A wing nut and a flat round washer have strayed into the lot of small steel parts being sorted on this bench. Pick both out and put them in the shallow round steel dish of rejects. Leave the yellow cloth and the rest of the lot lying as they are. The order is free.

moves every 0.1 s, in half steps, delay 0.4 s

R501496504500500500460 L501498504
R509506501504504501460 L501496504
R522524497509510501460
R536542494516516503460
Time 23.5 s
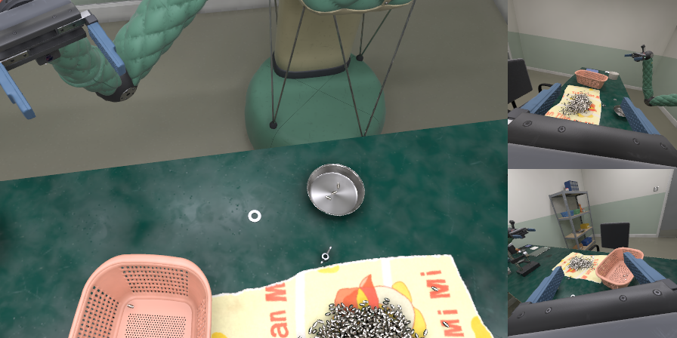C562 R449610333560515421421494439110e420716428 L626615301404507473473509596110e729672415

R545556491523522505468
R550562492527524504500
R552566491527524504500e492498513
R552568491527524504500e493496504
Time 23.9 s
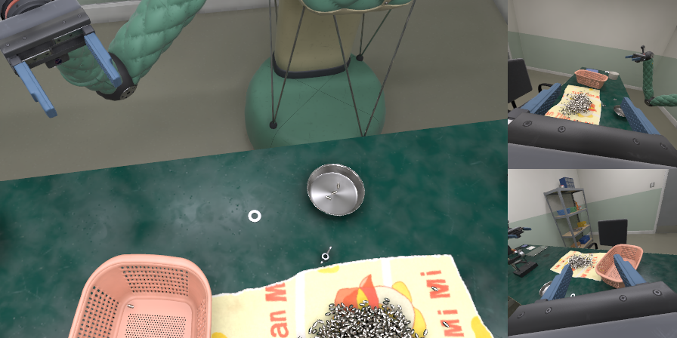C562 R452614332556519419418497443065e420716430 L626615301404507473473508596110e729672415

R552566491527524504500e491490499
R550564492527524504500e489484493
R551566493527526506500e490480484
R551566495527526506500
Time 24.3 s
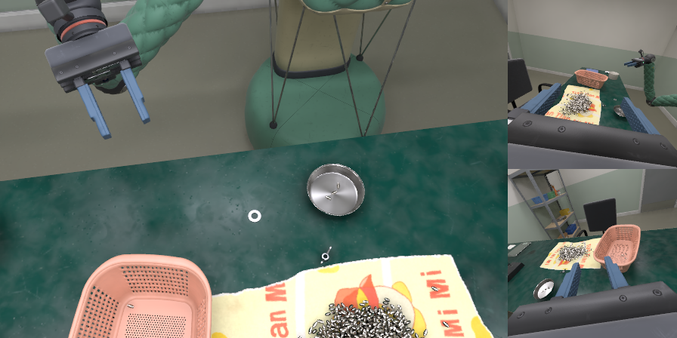C562 R462628330541536416409504458044e418716435 L626615301404507473473508596110e729672415

R553564495528526503500
R549560494528524503500
R547560495527524504500e483456462
R546556497527524504500e461430465
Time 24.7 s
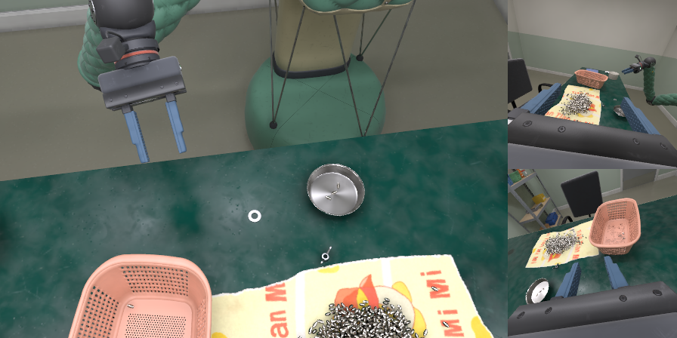C562 R473643327524553419403508476044e416714434 L626615301404507473473508596110e729672414

R540550499527524504500e459418459
R540550499528524503500e472420448
R538548500528524503500e488430441
R536546500527522504500e501446441
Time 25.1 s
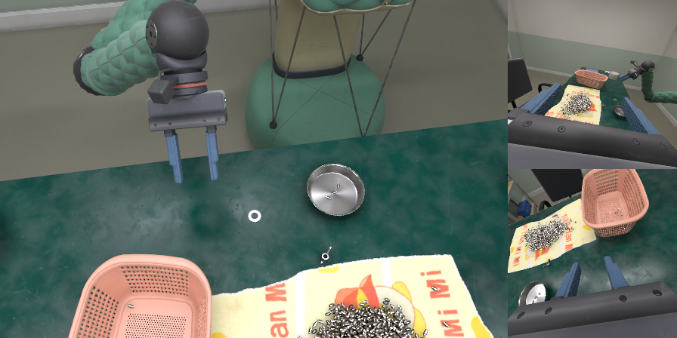C562 R483657325508569428400508496044e414708427 L626615301404507473473508596110e729672414

R536546500525522504500e509454440
R544552498518516502500e511460450
R553558495511508501500e505460460
R551556493506504498500e507464466
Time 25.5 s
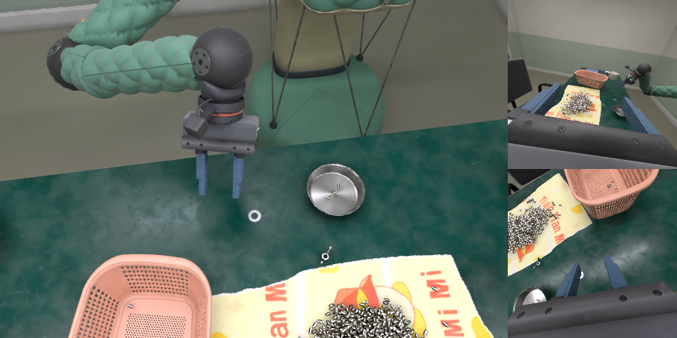C562 R491668325495582443401504516044e407692418 L626615301404507473473508596110e729672415

R539542495504502499500e506476473
R525524498e504482482
R511508501e501484489
Re500488494 L501496502
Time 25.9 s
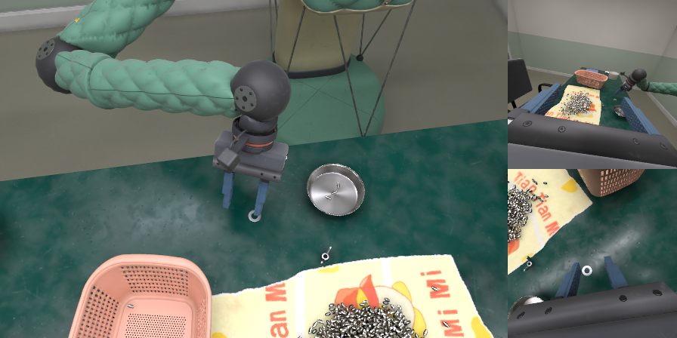C562 R500680324487588454403500526044e407681408 L626615301404507473473508596110e729672415

hold
R503496501
hold
hold
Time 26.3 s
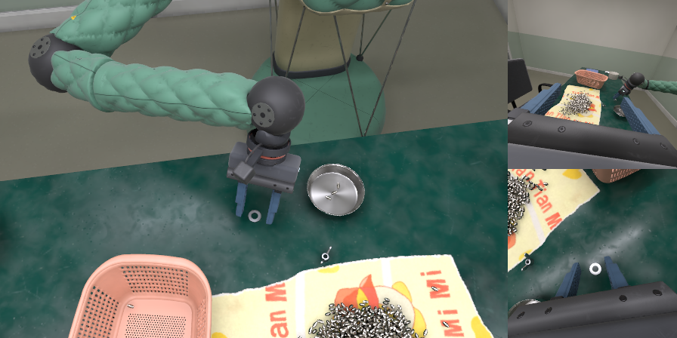C562 R504685323487588455404500527044e406676405 L626615301404507473473508596110e729672415

hold
hold
R501494504
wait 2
R501496502
hold
R501498502500502500490
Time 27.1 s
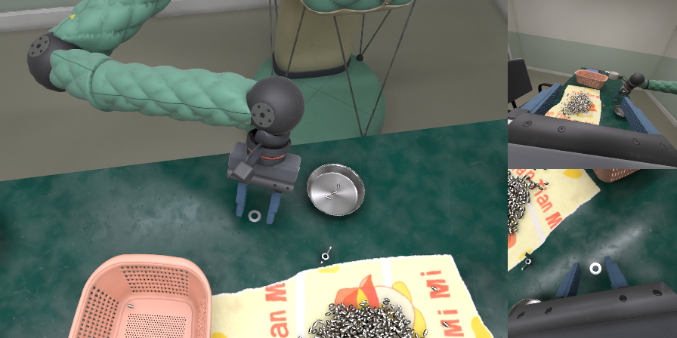C562 R505685323488588455404500526044e406675405 L626615301404507473473508596110e729672414

R497508505
R496518508
R496520506
R499518503
R501510502
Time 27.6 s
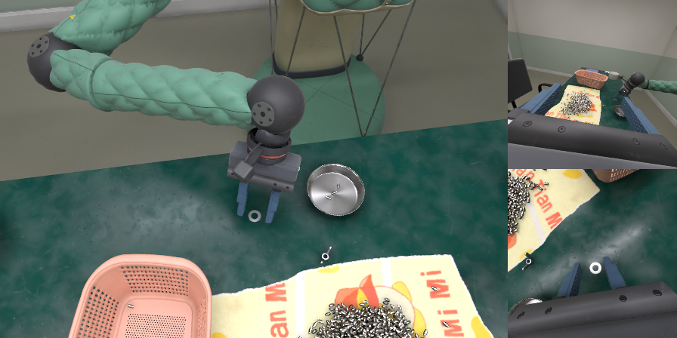C562 R505685323487588455404500527034e406675405 L626615301404507473473508596110e729672414

hold
hold
R501498502
R501498502500500500496
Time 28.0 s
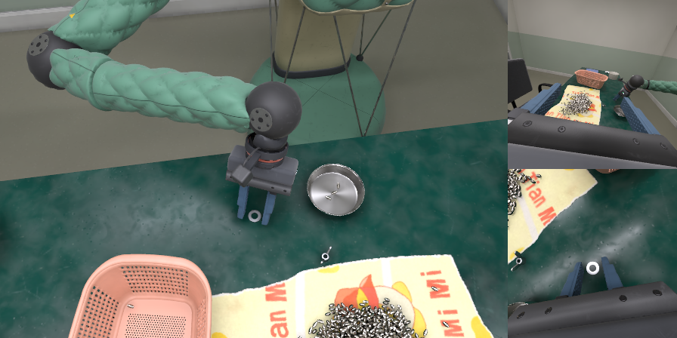C562 R504689324487588455404500527034e405676407 L626615301404507473473508596110e729672414

hold
R501496502500500500496
R501496502500500500496
hold
R501496502500500500496
hold
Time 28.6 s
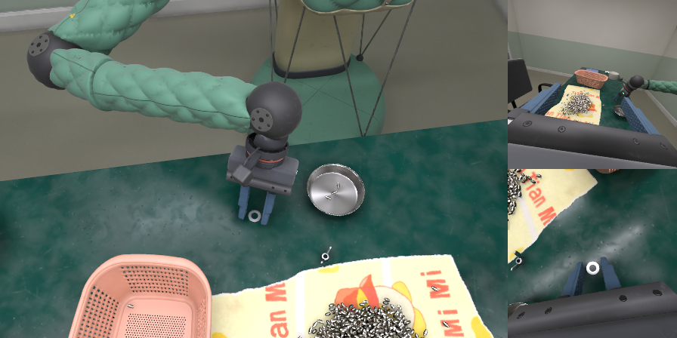C562 R504689324487588455404500527030e405676407 L626615301404507473473508596110e729672414

R501498502500500500496
hold
R501496502500500500496
hold
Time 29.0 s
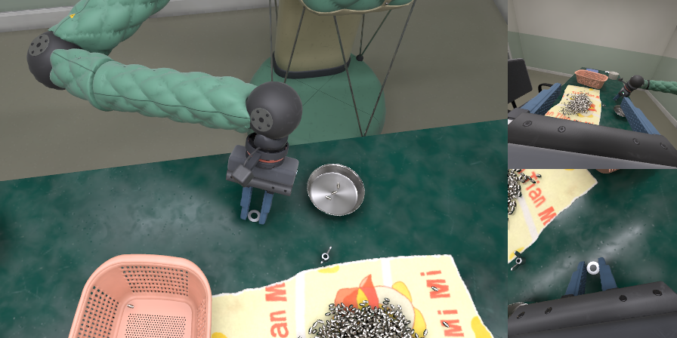C562 R504689324487588455404500527023e405676407 L626615301404507473473508596110e729672414

R501484502500500500505
R505472503500498500500
R518458504500494500500
R532454508500488500500
R544458511500486500500
R541468509500486500500e521490468
R527480506e511486477
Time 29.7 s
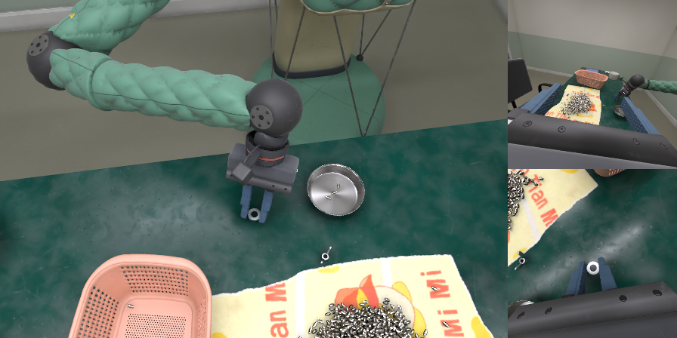C562 R504687324488588455404500527022e406675406 L626615301404507473473508596110e729672414

hold
hold
hold
hold
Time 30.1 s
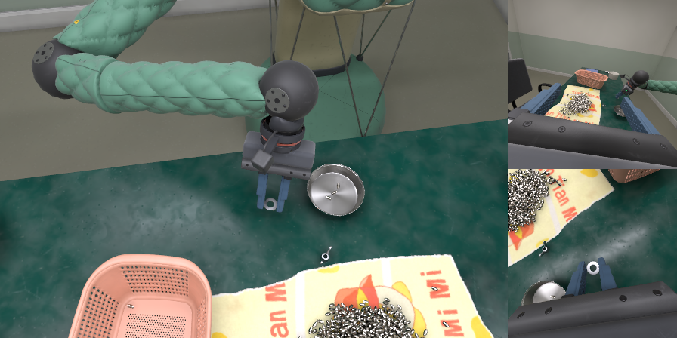C562 R512679325492588454402500518022e410674400 L626615301404507473473508596110e729672414

hold
R521486506500496500500
R539478510500490500500e523490467
R550480511500480500500e516474467
R547488509500472500500e510482480
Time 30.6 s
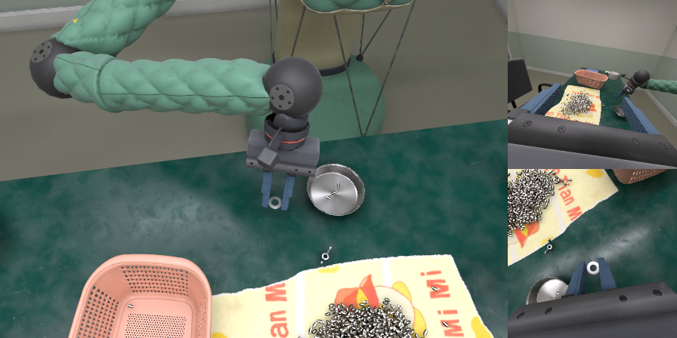C562 R513678325492588454401500517022e410673399 L626615301404507473473508596110e729672415

R551496512500466500500e519498481
R555500513500466500500
R559502512500466500500
R559502512500466500500
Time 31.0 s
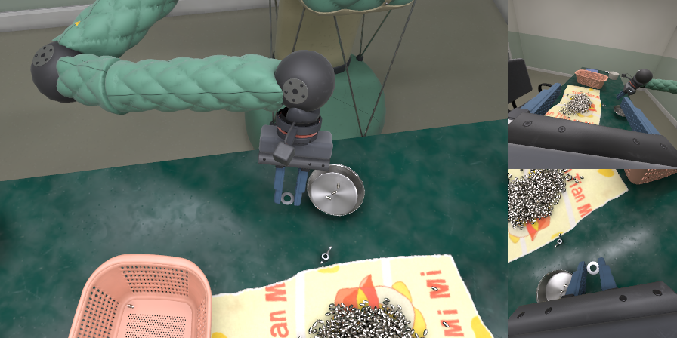C562 R520676326496588453400500509022e412670394 L626615301404507473473508596110e729672414

R553506512500468500500
R546508512499474498500
R539512510499484498500
R530514509500492500500
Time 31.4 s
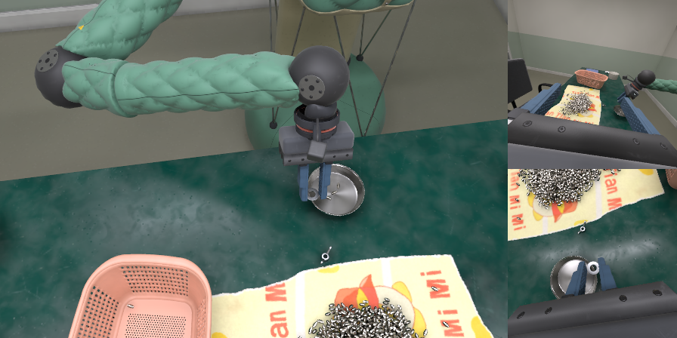C562 R531676328506589454401499485022e416670390 L626615301404507473473508596110e729672414

R520510504500496500500
hold
hold
R499498504
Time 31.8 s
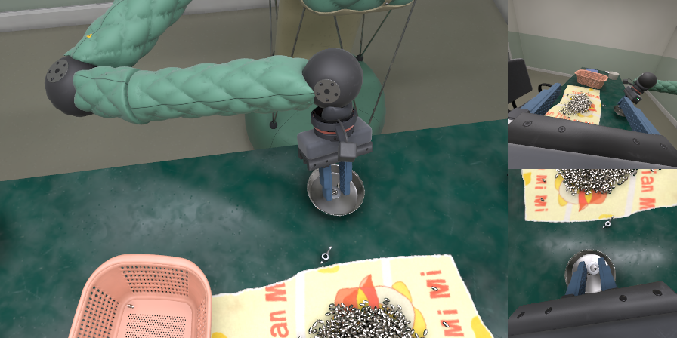C562 R541678330515588456406500467022e420673387 L626615301404507473473508596110e729672414

hold
R501498502
hold
hold
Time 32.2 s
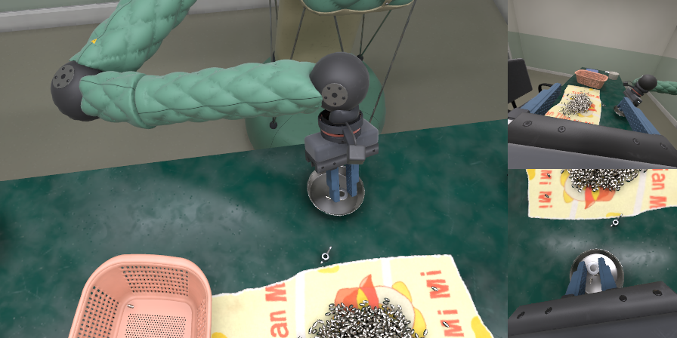C562 R544680330516588456406500465022e422674386 L626615301404507473473508596110e729672414

R500512500
R500526500
R499530503
R499526503500500500514
R501514502500500500509
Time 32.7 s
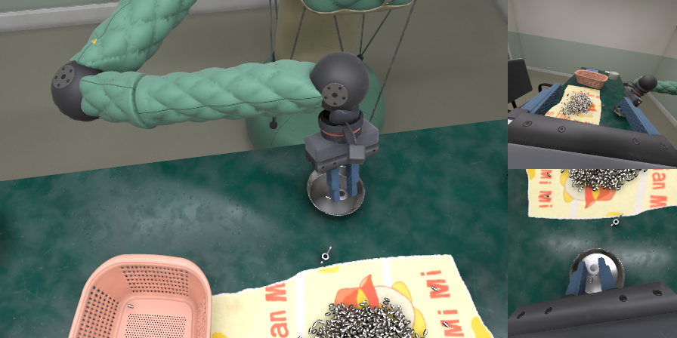C562 R544680331516588456406500465022e422675386 L626615301404507473473508596110e729672415

hold
hold
hold
hold
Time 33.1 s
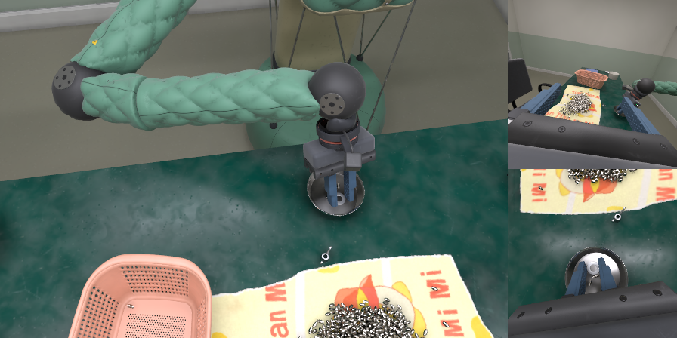C562 R544686331516589456406500465026e421677388 L626615301404507473473508596110e729672414

R497470499
R496444495500504500509
R493444479500516500500
R490464465500528500500
R488480466498534501500
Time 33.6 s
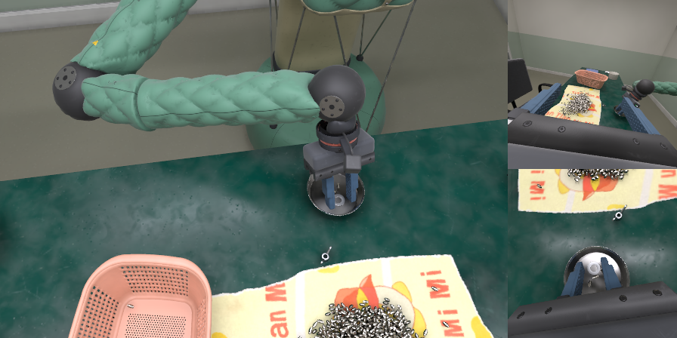C562 R544687331516589456406500465031e421677389 L626615301404507473473508596110e729672414

R489490474498536501500e526502478
R489496479498538501500e519486477
R489496479498538501500e514470474
R488496477498538501500e513466475
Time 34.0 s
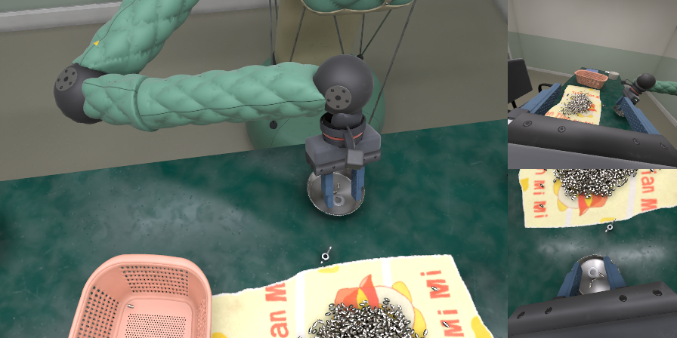C562 R543678326511589455403500476040e424674384 L626615301404507473473508596110e729672415

R489496474498538501500e514464474
R489496474498538501500e514458472
R488498477500536500500e514460474
R489500479500538500500e517466475
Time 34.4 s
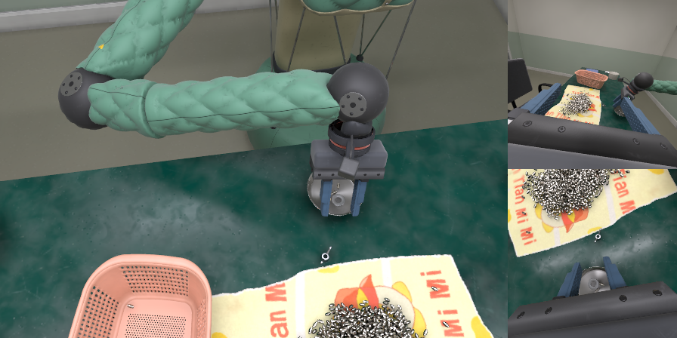C562 R540677321498588453400500503040e427671379 L626615301404507473473508596110e729672415

R489502479498538501500e519470477
R488508472498536501500e518468477
R487514467500534500500e516470480
R489520468500526500500e513470483
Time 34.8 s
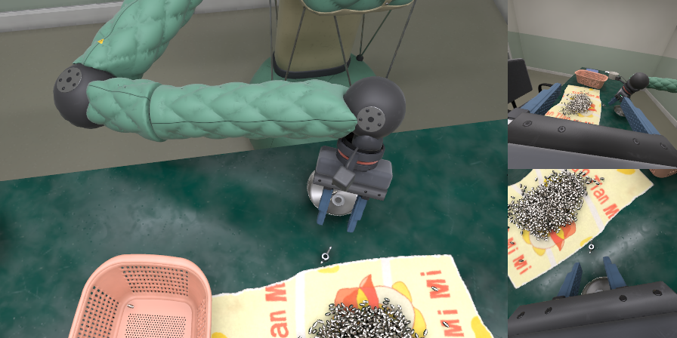C562 R538677315486588454404500529040e429662374 L626615301404507473473508596110e729672415

R492522475498518501500e508470487
R494514487e502478493
R496502495499504498500e503484495
Re503492497
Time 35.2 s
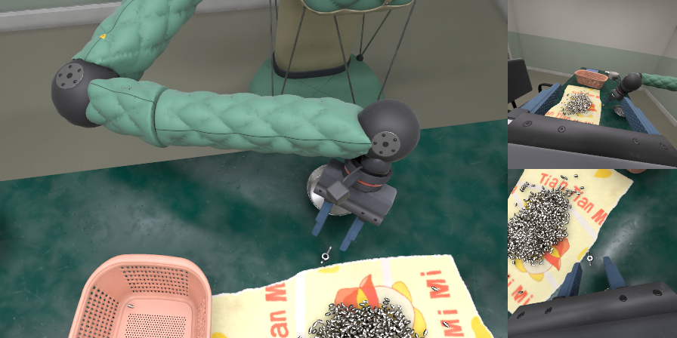C562 R535679309474587459416499554040e432655370 L626615301404507473473508596110e729672415

R501498502
hold
hold
hold
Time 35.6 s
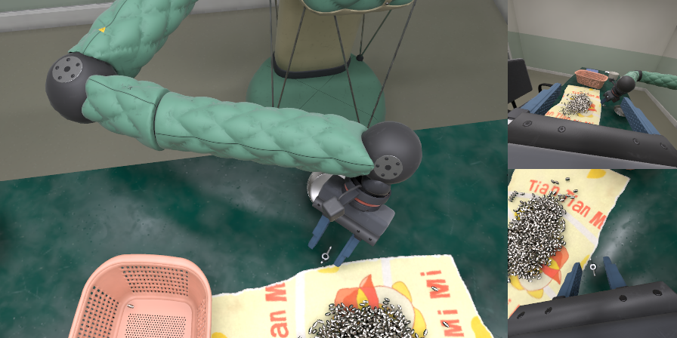C562 R534683305470587461421500561040e432649369 L626615301404507473473508596110e729671415

hold
R501510502500496500492
R501524502500494500500
R501528502500494500500
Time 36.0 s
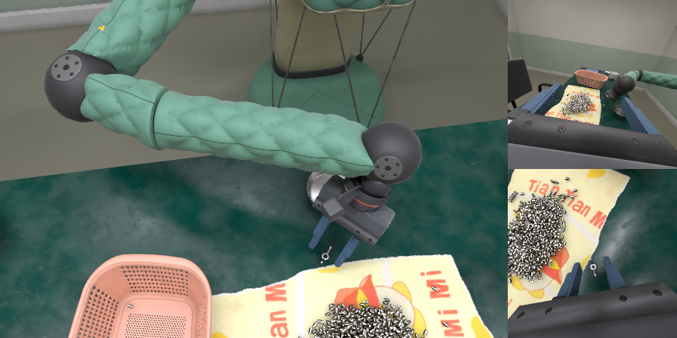C562 R534683305470587461421500561040e432648369 L626615301404507473473508596110e729671415

R501520502500496500492
R499508503500498500494
hold
hold
R500498500500500500492
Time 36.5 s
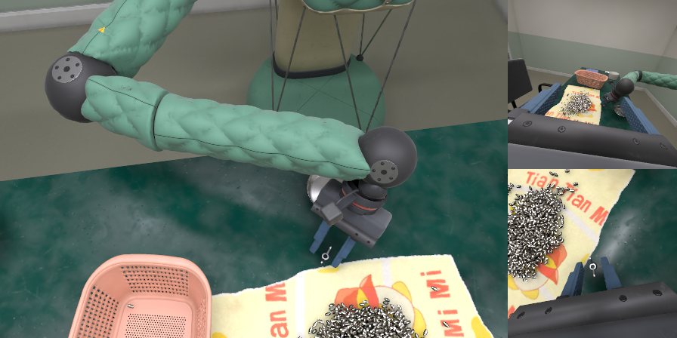C562 R534687305472587461419500559032e432650369 L626615301404507473473508596110e729671415

hold
R501498502500500500492
hold
R499496503498500501495
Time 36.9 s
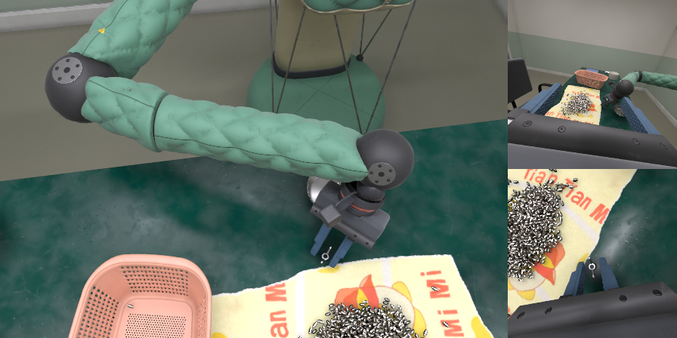C562 R534689305472587460418500558026e431651370 L626615301404507473473508596110e729671415

hold
R499494503
R501482502
R500470506500498500500
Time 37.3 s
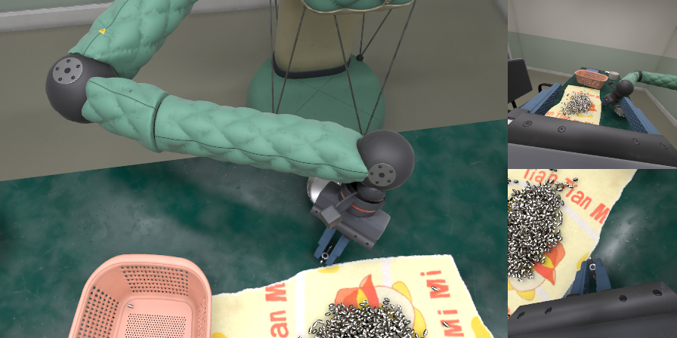C562 R534689305472587461418500558012e432651370 L626615301404507473473508596110e729671415

R501462523502490499500
R502460537502480499500
R503470539500470500500e477484514
R505480534500466500500e475484515
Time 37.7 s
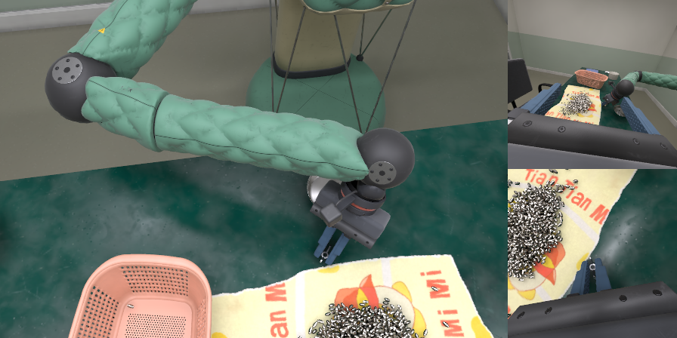C562 R534687305472587460418500558012e432650370 L626615301404507473473508596110e729671415

R506486530502466499500
R505488526502466499500
R505488528502466499500
R503490528502468499500
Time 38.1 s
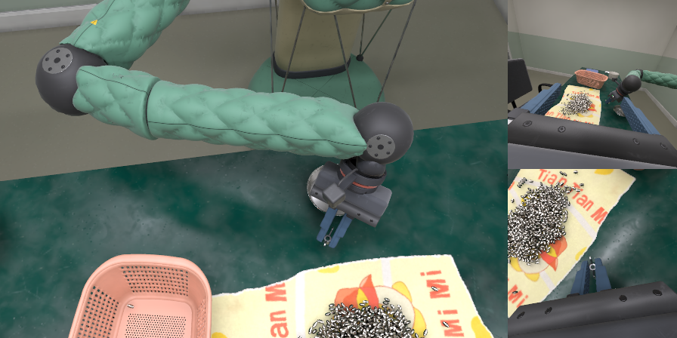C562 R535681311477587457411500546012e428647372 L626615301404507473473508596110e729671415

R505490526500470500500
R503492520500476500500
R503494514
hold
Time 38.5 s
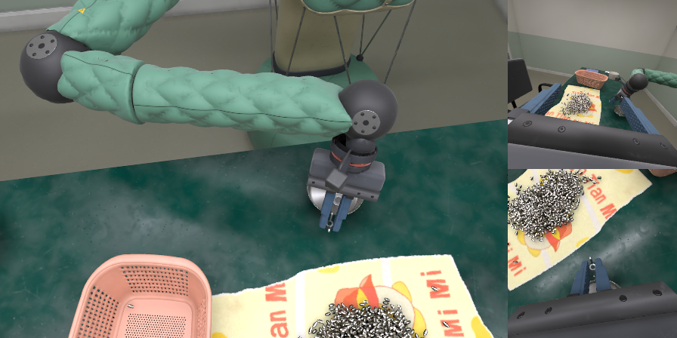C562 R536678317488588454403499523012e422644376 L626615301404507473473508596110e729672415

hold
hold
R501496510500490500500
R503494520500480500500
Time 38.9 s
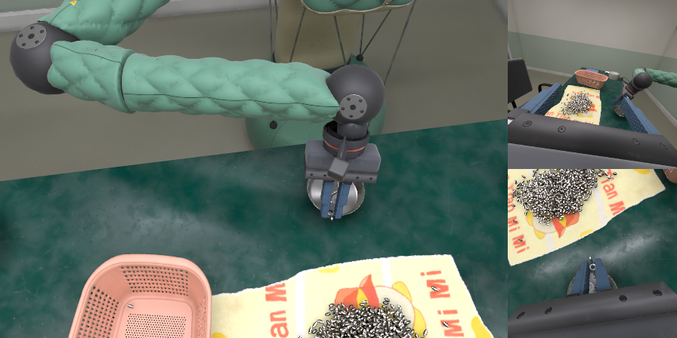C562 R537677321496588452400499507012e418644379 L626615301404507473473508596110e729672415

R503494528500472500500
R505494534502468499500
R505494534502466499500
R505496534502464499500
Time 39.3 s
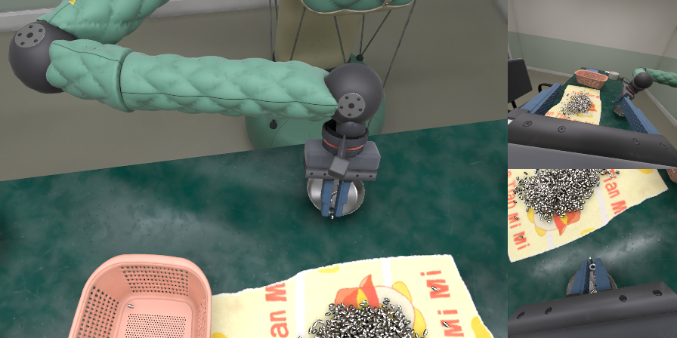C562 R537677322498588453400499502012e418644380 L626615301404507473473508596110e729672414

R506496530501464497500e480492522
R506498530501466497500
R505502539500470500500
R503510547500476500500
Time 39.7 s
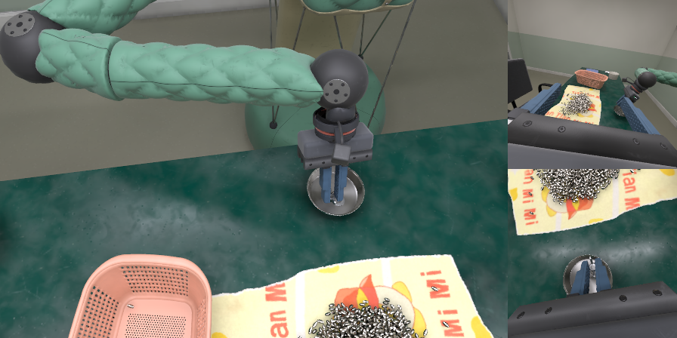C562 R538677328509588454402499479012e413643384 L626615301404507473473508596110e729672415

R503522539500486500500
R501532523502492499500
R501538510
R501534502500500500514
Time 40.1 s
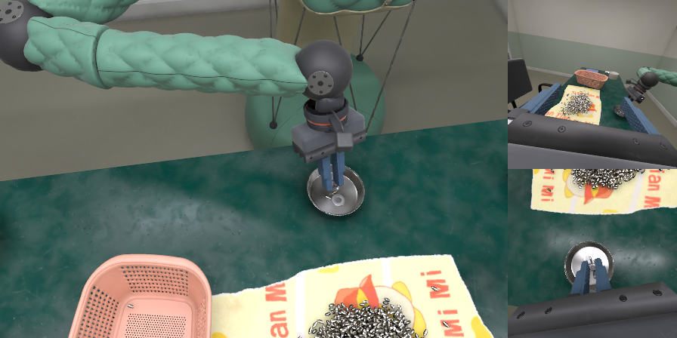C562 R539677336520588458410500457012e408641390 L626615301404507473473508596110e729672414

R501518502498500501507
R501504502
R501498502500500500500
hold
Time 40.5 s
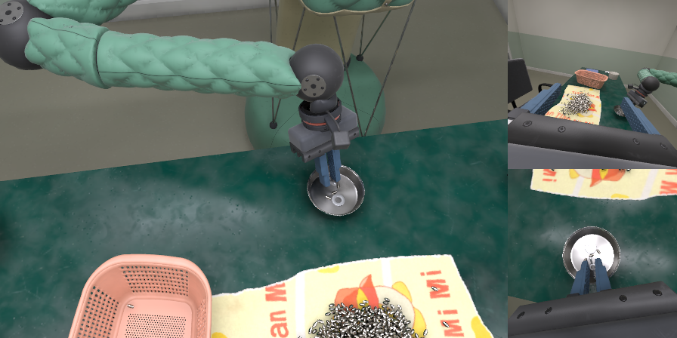C562 R539684340522589460412500452012e406644393 L626615301404507473473508596110e729672414

hold
R501496502
hold
hold
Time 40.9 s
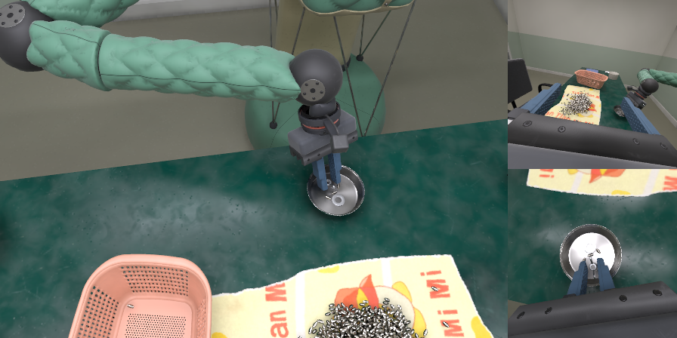C562 R540686340522589459412500452019e406645393 L626615301404507473473508596110e729672414

hold
R499470503500500500540
R498440507500500500540e504474492
R496414520500500500540
R493404536500500500540
R490412552500500500540
R490424558500500500540
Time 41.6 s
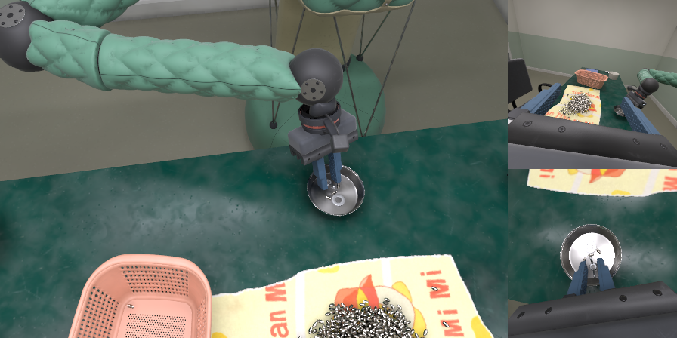C562 R539684340522589460412500452019e406645393 L626615301404507473473508596110e729672414

R489442550500500500522
R491458537
R496476520
hold
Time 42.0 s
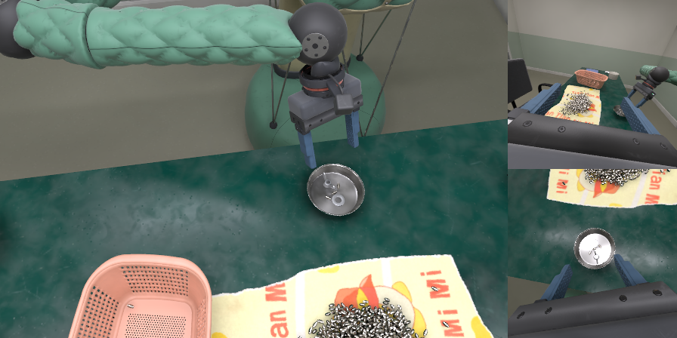C562 R538666346523589459412500452087e404637394 L626615301404507473473508596110e729672415

hold
hold
hold
hold
